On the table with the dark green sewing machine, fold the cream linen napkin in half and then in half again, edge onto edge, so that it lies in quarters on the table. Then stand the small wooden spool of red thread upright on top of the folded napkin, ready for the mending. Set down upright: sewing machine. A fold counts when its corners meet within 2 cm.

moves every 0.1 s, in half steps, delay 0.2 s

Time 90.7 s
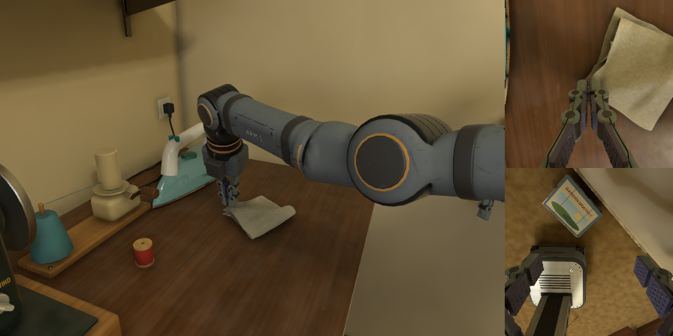C524 R649604435500600500593500537106e678574364 L490588421503594533589512457001e542531340

hold
hold
L505498497500500502529
hold
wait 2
L503496495
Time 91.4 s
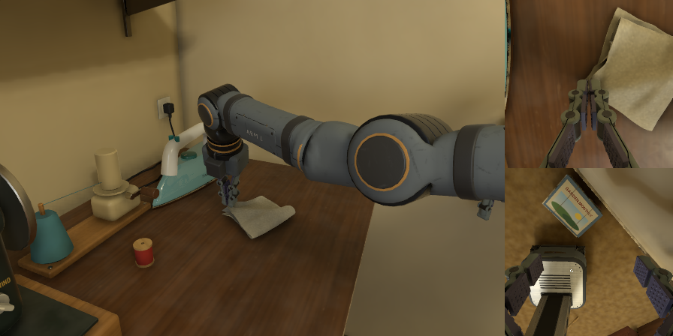C524 R649604435500600500593500537106e678574364 L490588421502594533589513457005e542532340

hold
hold
hold
L503494497
L506480501
L510462506
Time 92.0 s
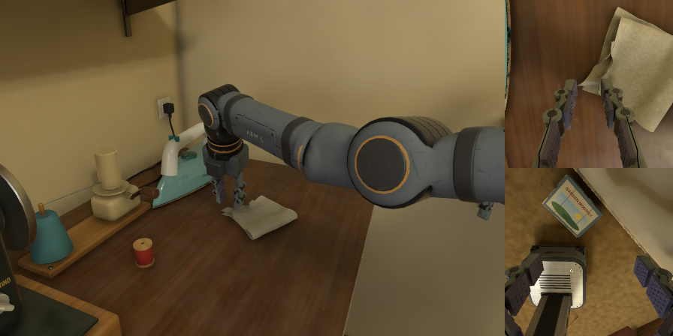C524 R649604435500600500593500537106e678574364 L490588421502594533589513457030e542532340

L525456511
L537460512
L537476508
L526486505
hold
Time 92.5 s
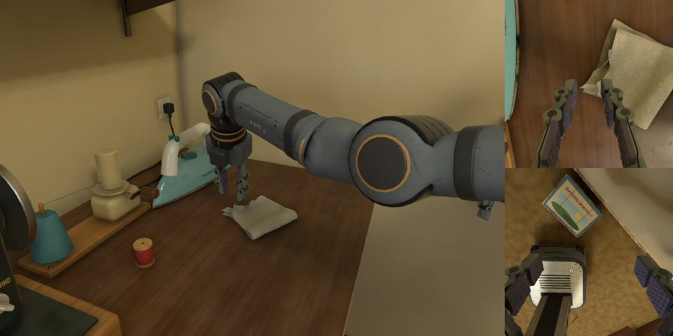C524 R649604435500600500593500537106e678574364 L493582423502594533589514457030e544535340

hold
hold
L497500497505496495489
L491502496510492492500
L487506495516488488500
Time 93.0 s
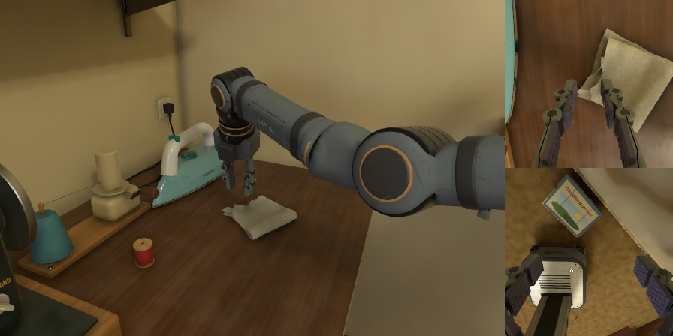C524 R649604435500600500593500537106e678574364 L495581424502594534589513457030e544535340

L485508495517486486500
L485508495519484486500
L483506496519484486500
L485506495519484486500
L483506496519484486500
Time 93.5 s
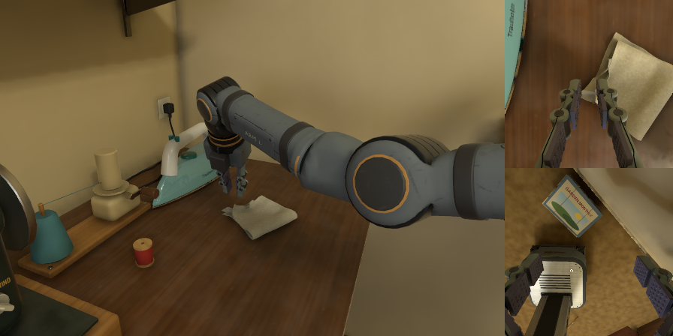C524 R649604435500600500593500537106e678574364 L491583423507589545594509467019e541537336

L485506495517484486500
L485510495517484486500
L487514497518486488500
L493524495516488488500
L501534496510492492500
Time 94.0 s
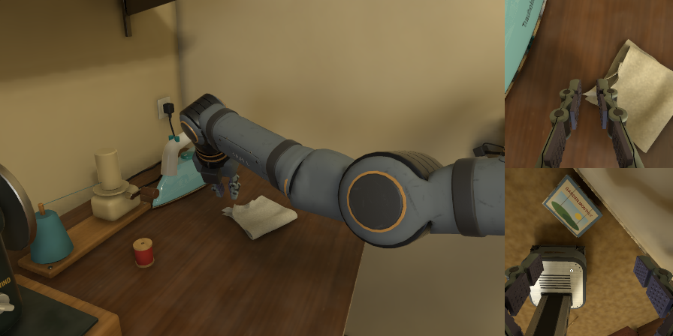C524 R649604435500600500593500537106e678574364 L488585423510582556598502478019e538540332

L507540496
L511540495
L509534496
L507520496
hold
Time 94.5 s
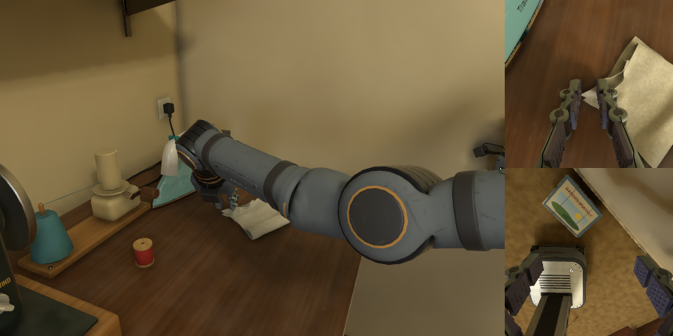C524 R649604435500600500593500537106e678574364 L488593423512579560598499482019e539543330

hold
L503506497
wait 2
L503498497
L503492497
L502492491
